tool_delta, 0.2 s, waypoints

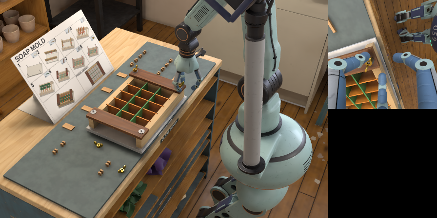R 98 1052 1334, 1 100 0, 23 0 -97, 50, tips 0 -35 147, 27 16 146, -27 16 147. Base. Camera 1168, 1 66 75, 100 -1 0

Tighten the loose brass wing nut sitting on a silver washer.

R499498500500501500499t500502500i500500500m500500500 B500500500
